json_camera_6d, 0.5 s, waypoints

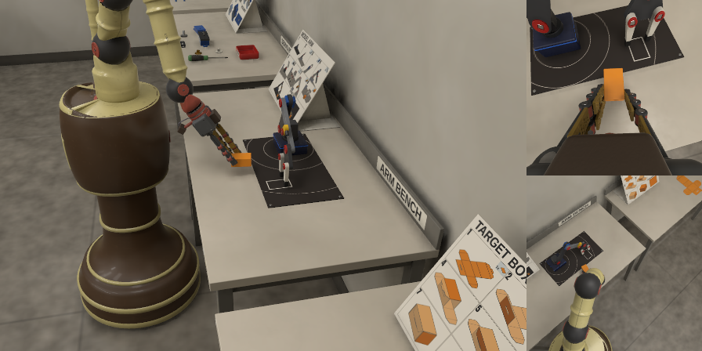R -101 -65 1680, 55 71 44, -1 53 -85, 39. Base. Camera 901, 0 -85 -53
{"arm": {"position": [-0.101, -0.065, 1.680], "rotation": [0.836, -0.461, -0.298, -0.009, 0.532, -0.847], "gripper": 0.039}, "base": [0.000, 0.000, 0.000]}

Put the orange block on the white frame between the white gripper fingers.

{"arm": {"position": [-0.028, -0.002, 1.607], "rotation": [0.835, -0.537, -0.122, 0.205, 0.508, -0.837], "gripper": 0.030}, "base": [0.000, 0.000, 0.000]}
